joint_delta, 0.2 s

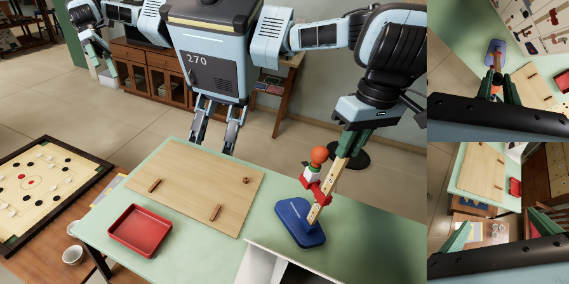R joints -23 96 57 131 114 -47 -79, 427 -243 305, 37 65 -66, 73 24 64, 110. L joints -24 122 50 67 109 -94 41, 530 538 327, 1 2 -100, 62 -78 -1, 21. Torso joints 418. Base. Camera 988 424 638, -71 -31 -63, -43 90 4

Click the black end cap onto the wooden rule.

R500504500499500501502500 L491498497502500510499480 B500500500
